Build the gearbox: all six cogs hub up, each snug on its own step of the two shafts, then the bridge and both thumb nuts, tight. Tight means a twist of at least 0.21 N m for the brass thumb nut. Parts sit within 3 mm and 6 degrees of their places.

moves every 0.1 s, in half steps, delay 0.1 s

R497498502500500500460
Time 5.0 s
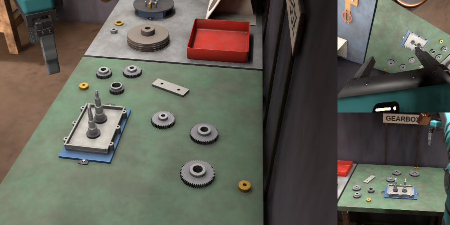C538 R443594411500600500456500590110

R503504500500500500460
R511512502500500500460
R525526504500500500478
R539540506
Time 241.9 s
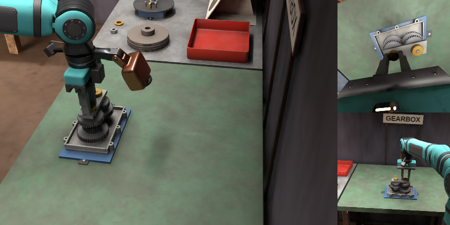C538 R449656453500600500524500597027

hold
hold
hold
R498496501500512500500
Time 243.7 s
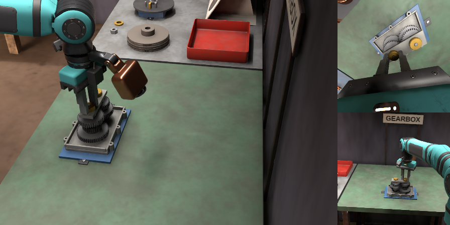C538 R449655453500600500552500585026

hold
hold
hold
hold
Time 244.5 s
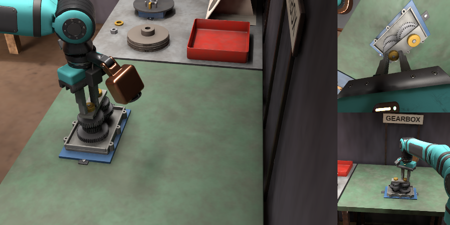C538 R449655453500600500565500576027

hold
R498498501502514499500
hold
hold
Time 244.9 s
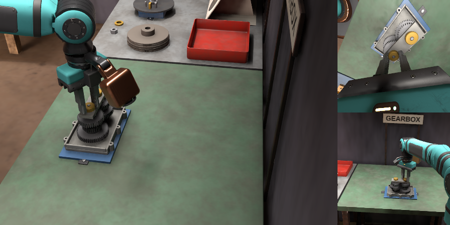C538 R449655453500600500573500568027

hold
R498498501500510500500
R498498501500520500500
R498498501500528500500
R498498501500530500500
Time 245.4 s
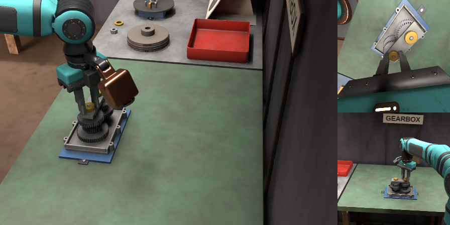C538 R449655453500600500576500565027

R498498501500522500500
hold
hold
hold
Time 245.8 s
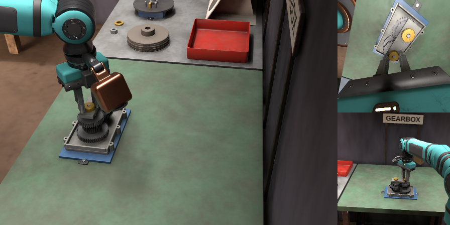C538 R449655453500600500584500555026

hold
R498498501499512498500
R498498501499522498500
R498498501500528500500
R498498501500530500500
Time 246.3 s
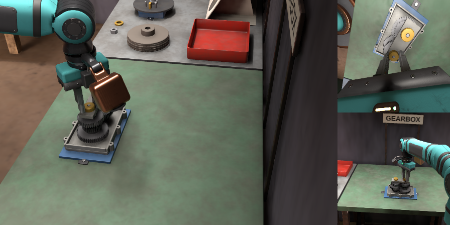C538 R449655453500600500586500551026

R498498501500524500500
hold
hold
hold
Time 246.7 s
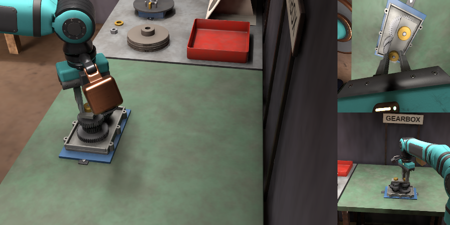C538 R449655453500600500592500540027

hold
hold
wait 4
R500498500502502499519
hold
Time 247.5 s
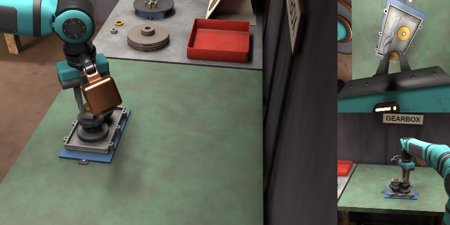C538 R449655453500600500592500539027

hold
hold
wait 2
R497486500
R497472500
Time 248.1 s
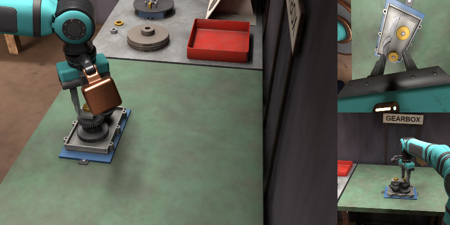C538 R449655453500600500592500538046

R497452500
R497436500
R496420491
R495410479
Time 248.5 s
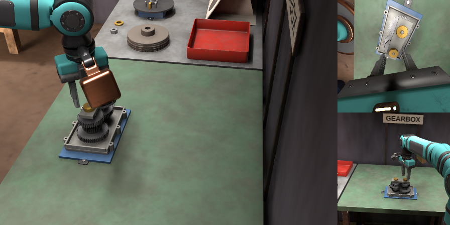C538 R449650453500600500592500538046

R492408459
R490412441
R489420429
R487424423
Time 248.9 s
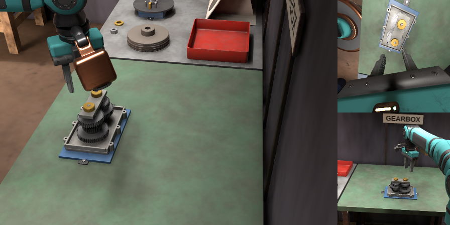C538 R448636448500600500592500538046

R487432428
R487440438
R489454451
R492464464
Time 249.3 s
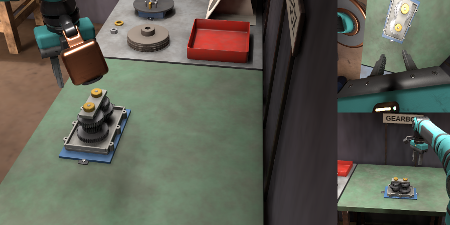C538 R446624436500600501592500538046

R495478479
hold
hold
hold
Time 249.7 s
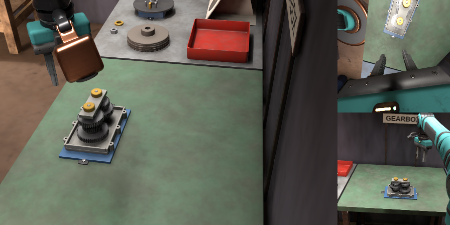C538 R446620432500600501592500538046

hold
hold
hold
hold
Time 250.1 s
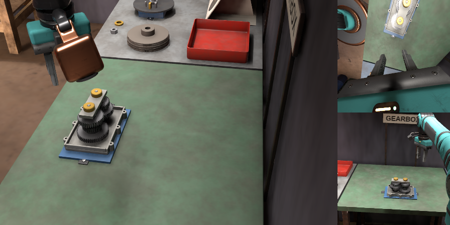C538 R446620432500600500592500538046

hold
hold
hold
hold
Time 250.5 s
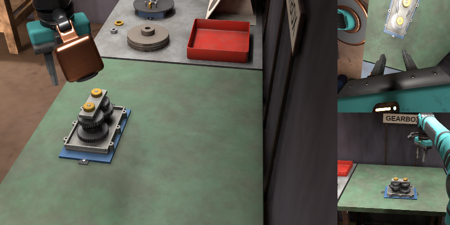C538 R446620432500600500592500538046

done
